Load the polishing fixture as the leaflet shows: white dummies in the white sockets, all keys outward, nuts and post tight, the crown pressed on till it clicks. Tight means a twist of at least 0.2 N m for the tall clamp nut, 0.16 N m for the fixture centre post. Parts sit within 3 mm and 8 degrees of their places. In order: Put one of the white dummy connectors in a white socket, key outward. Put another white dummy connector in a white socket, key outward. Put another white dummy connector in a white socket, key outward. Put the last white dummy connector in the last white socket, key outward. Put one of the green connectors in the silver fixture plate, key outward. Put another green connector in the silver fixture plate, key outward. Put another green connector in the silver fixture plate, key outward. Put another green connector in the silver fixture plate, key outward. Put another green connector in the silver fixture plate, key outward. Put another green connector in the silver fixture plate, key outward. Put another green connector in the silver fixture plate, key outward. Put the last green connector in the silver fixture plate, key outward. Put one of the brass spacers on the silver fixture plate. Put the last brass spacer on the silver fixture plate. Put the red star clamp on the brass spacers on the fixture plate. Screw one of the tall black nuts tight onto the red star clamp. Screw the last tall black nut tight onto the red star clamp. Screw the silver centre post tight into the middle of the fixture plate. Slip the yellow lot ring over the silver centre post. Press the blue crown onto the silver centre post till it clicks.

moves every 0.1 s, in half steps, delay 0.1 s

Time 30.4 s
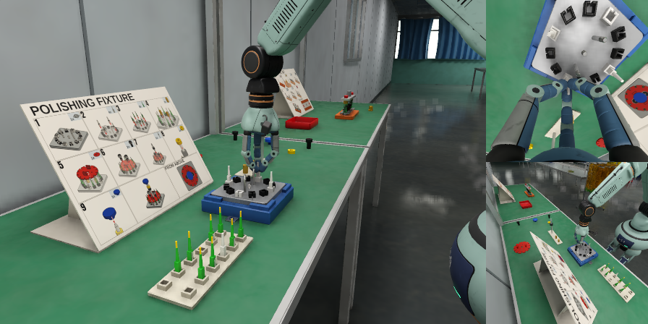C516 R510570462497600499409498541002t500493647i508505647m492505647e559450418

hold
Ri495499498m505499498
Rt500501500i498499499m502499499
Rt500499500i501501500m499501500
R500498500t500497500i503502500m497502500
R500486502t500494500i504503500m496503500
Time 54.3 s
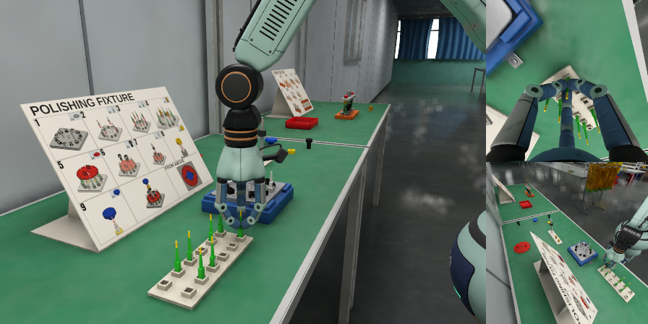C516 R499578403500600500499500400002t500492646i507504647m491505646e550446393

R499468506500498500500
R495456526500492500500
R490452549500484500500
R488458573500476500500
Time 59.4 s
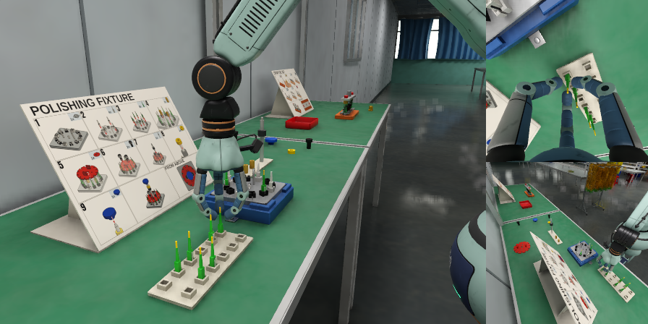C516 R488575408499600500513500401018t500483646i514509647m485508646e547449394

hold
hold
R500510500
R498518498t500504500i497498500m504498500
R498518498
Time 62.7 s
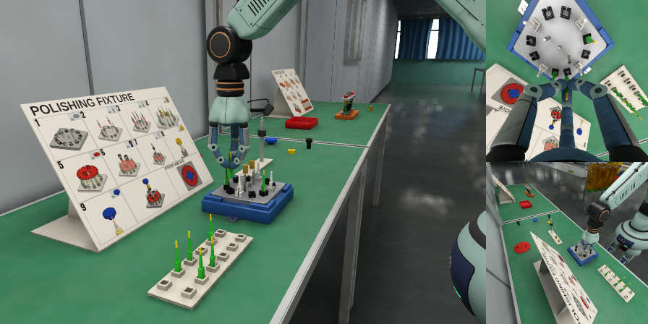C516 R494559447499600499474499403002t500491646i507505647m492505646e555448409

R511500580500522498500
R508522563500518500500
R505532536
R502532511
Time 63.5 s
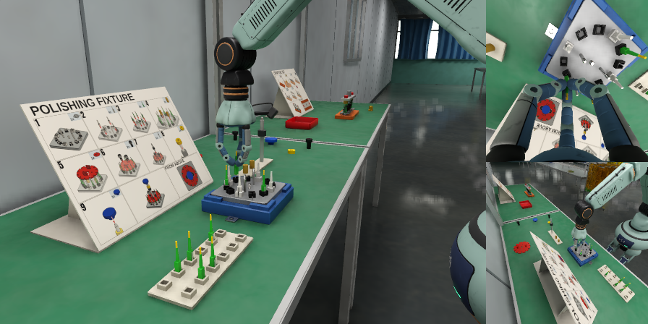C516 R496565461500600500462500407002t500491646i508504647m492505646e553454417

hold
R500504500502488500500
R500508500502476500500
R500508500500482500500
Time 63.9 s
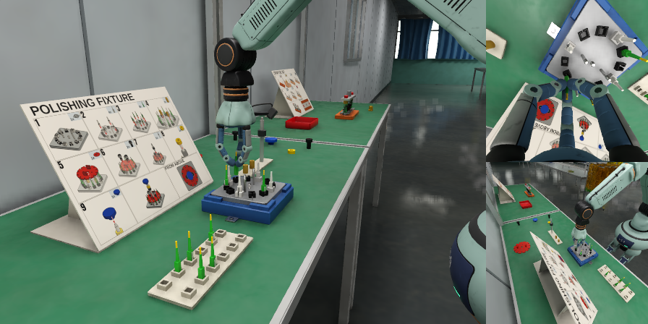C516 R496566461500600500470500404002t500491646i508504647m492505646e553454417

R498510500
R498512502
R500512500
R502514500
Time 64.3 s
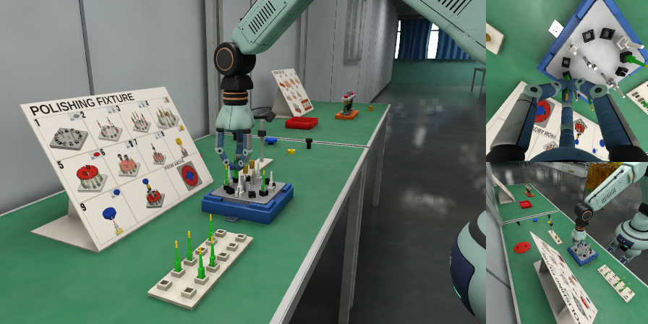C516 R496568461500600500473500404002t500491646i508504647m492505646e552456417

R502516500
hold
hold
R500502500
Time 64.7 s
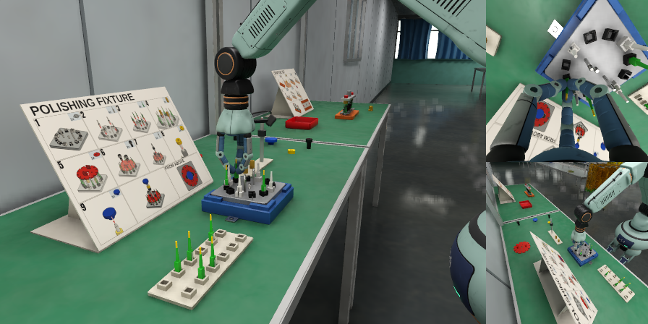C516 R496570461500600500473500404002t500491646i508504646m492505646e552456418

hold
Rt500502499i497499498m503499498
Rt500501500i499500500m501500500
Rt500499500i501500500m499501500
Rt500497500i503501500m497502500
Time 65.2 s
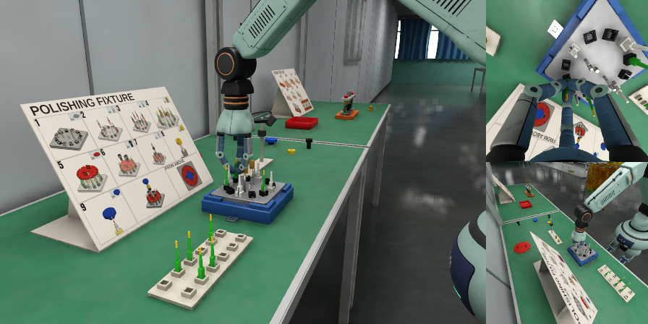C516 R496570461500600500473500404004t500491647i508505647m491506646e552456418

R500498502t500494500i505502500m495502500
R500482502t500493500i506504500m494503500
R500466498t500495500m496502500
R497450483500504500500t500498500
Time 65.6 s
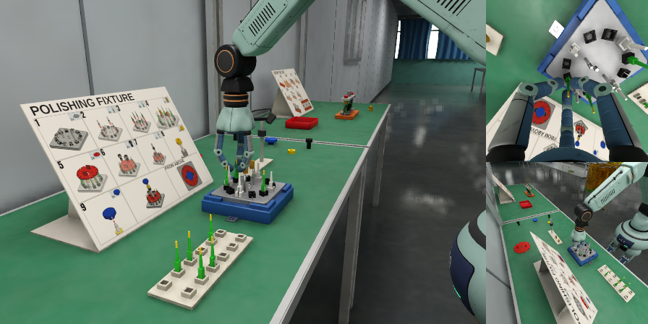C516 R496566461500600500473500404016t500484647i513508647m486508646e553455417

R493446464500510500500
R485468434500518500500
R477496410500526500500
R476508397498528500500
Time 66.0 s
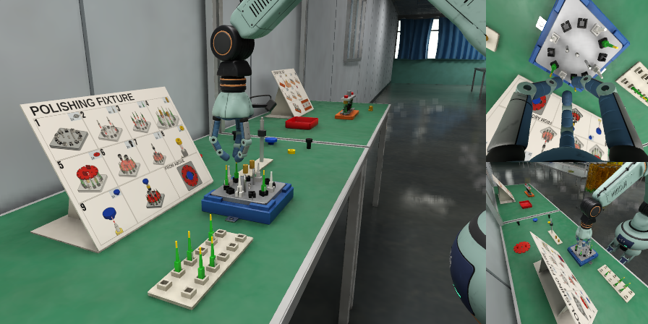C516 R493560448499600501460500408018t500484647i515509647m486509646e554449409

R476508397498528500500
R478508398500528500500
R477508400500528500500
R475510399498530500500
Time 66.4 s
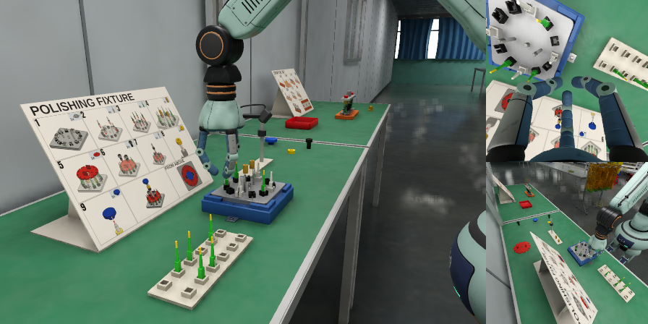C516 R488561425500600501442501419018t500484647i515509647m486509646e552446400

R477514400498530500500
R477514402498528500500
R477512402498528502500
R477512402498528502500
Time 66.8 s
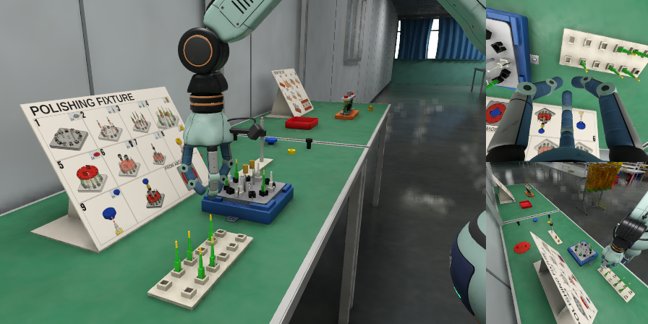C516 R482564403500600501425500434018t500484647i515509647m486509646e549447391

R478514404498528500500
R480524416498526500500
R483536431500520500500
R490540459500512502500
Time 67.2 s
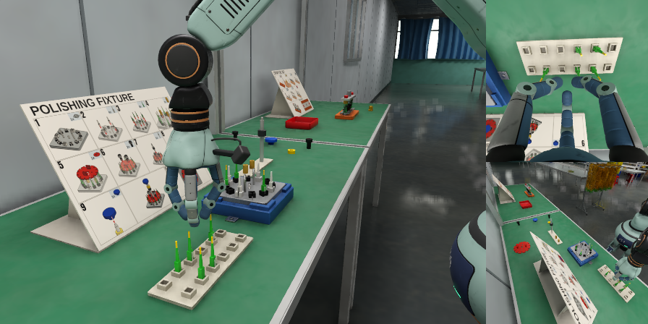C516 R478570385500600501414501449018t500484647i515509647m486509646e544451383

R494538487
R500524500
hold
hold
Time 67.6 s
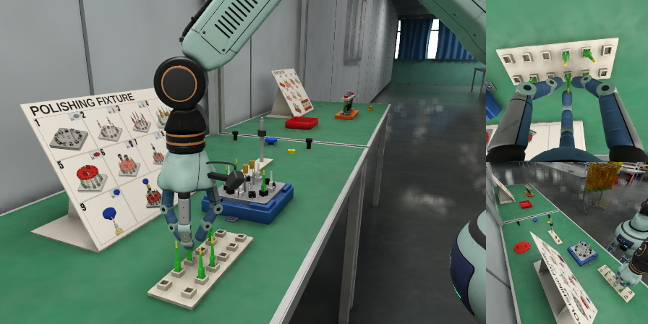C516 R478575383499600500413499451018t500484647i515509647m486509646e542453383

hold
hold
R498510500
R498518500t500504500i496498500m503498501
R498518500
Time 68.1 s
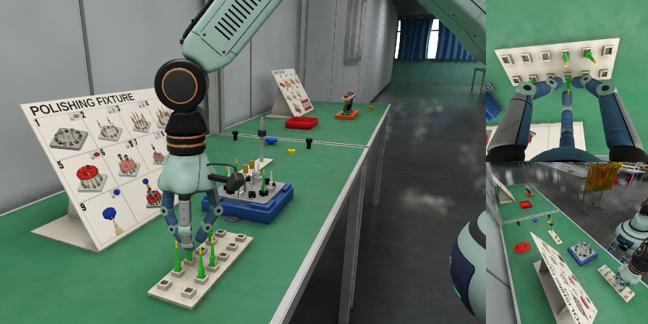C516 R477577383499600500413500450017t500484647i514508647m486508646e541454383

R498514500t500501500i498499500m501499500
Rt500504499i495497498m505497498
R500502500t500501500i499499500m502499500
Rt500505500i496497500m504498500
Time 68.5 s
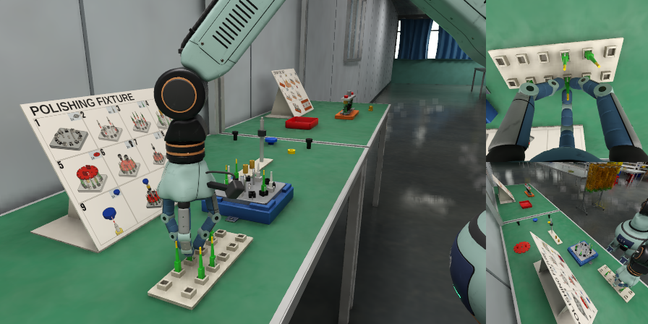C516 R477579383499600500413499450007t500488646i510506646m490506646e540455383

Rm503498501
Rt500505500i496498500m504497500
Rt500499500i500500499m502498500
Rt500503498i495497497m504497497
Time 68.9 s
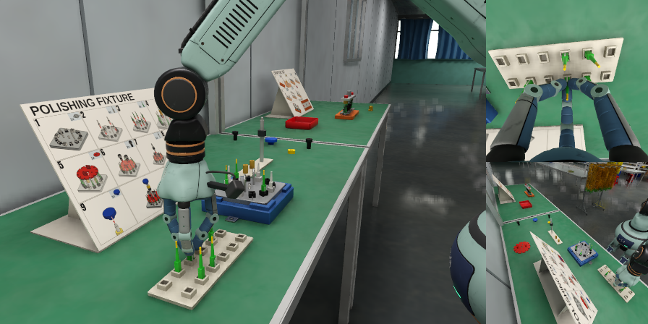C516 R477579383499600500413499450004t500491647i509505647m491505648e540455383

Rm505498497
Rt500505498
hold
Rm504498498
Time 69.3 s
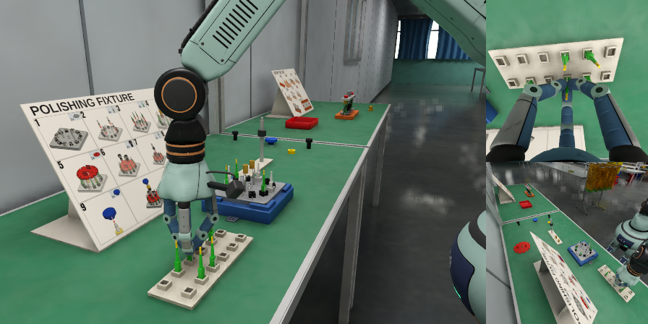C516 R477579383499600500413499450002t500491646i508505646m492505647e540455383

Rm504497498
hold
R500498500
R500482500
R500462502
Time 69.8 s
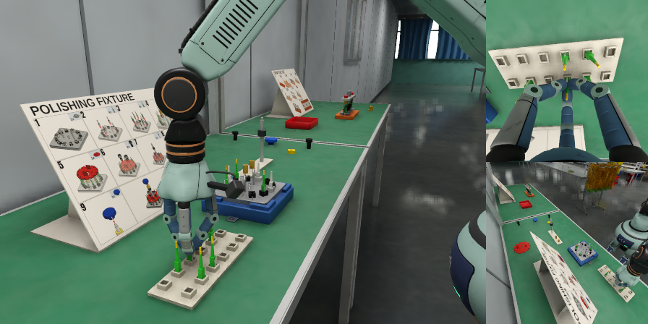C516 R477578383499600500413499450002t500491646i508505646m492505647e540455383

R502440509500504500500
R509430518500510498500
R519448536500520498500
R529474557500532500500
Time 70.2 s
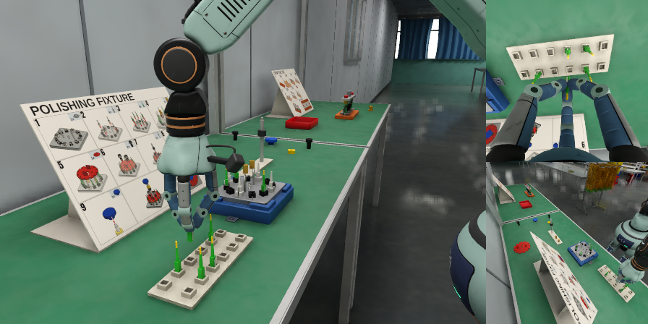C516 R478565386499600500411500455002t500491646i508505646m492505647e547448385

R534488566500538500500
R535490568500538500500
R536490566500538500500
R534488566500538500500
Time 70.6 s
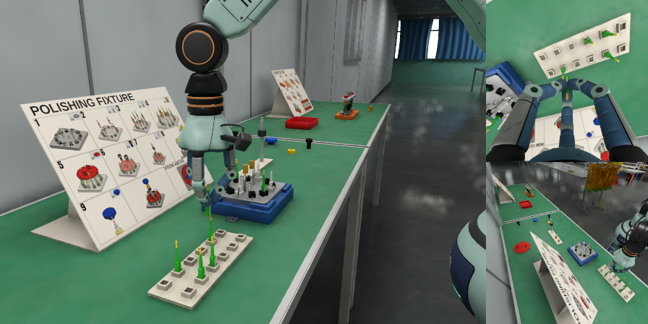C516 R486562400499600500402499482002t500491646i508505646m492505647e553443390

R536490566500538498500
R537492569500538498500
R538494567500538498500
R536492566500540500500
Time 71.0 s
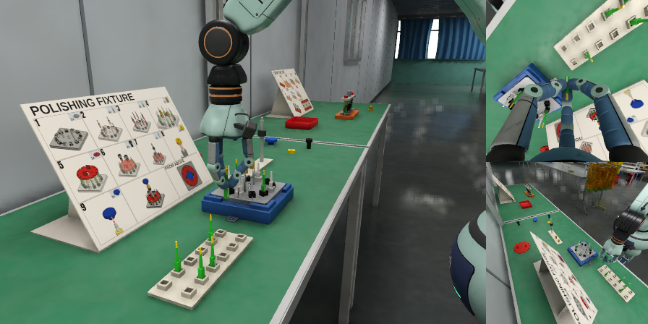C516 R494560415500600500401500511002t500491646i508505646m492505647e558441396

R533492568502538500500
R533494570502538498500
R532504565500536498500
R529516557500532500500
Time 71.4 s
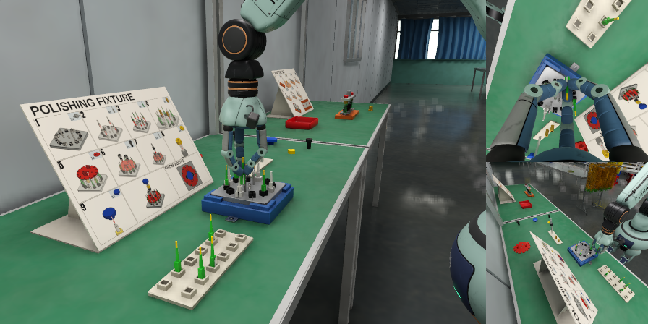C516 R501559429500600500408500540002t500491646i508505646m492505647e561440401

R520528534500520500500
R508534512
R502524502
hold
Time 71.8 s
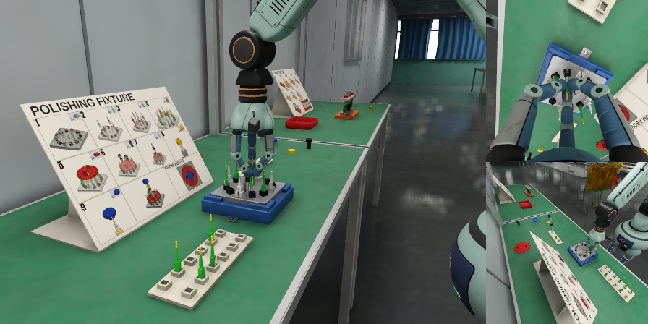C516 R505565436500600500414500550002t500491646i508505646m492505647e559443404

R500500500502500500500
hold
hold
hold
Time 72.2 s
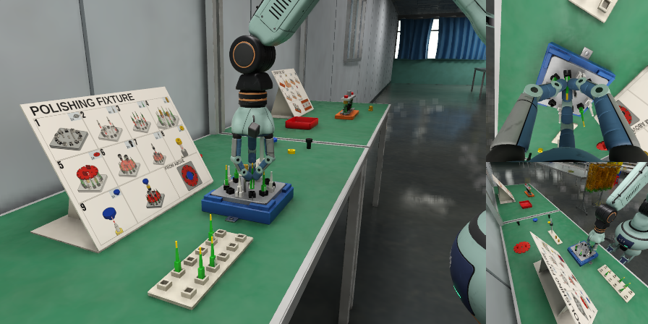C516 R505565436500600500414500551002t500491646i508505646m492505647e559443404

R498500498498508498500
R499502496499516496500
R498506498498512498500
R500508500500504500500
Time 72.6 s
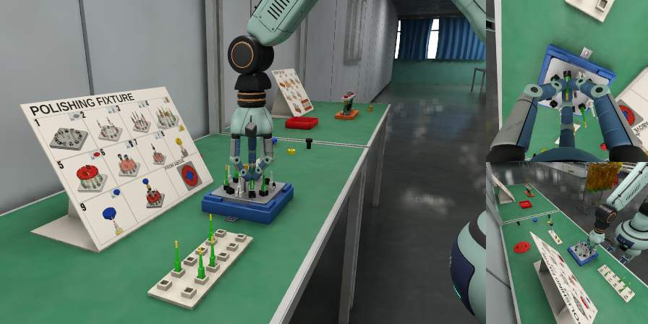C516 R505566435502600500417501556002t500491646i508505646m492505647e558443405

R500512500
R500514498
R498514500
R498514500
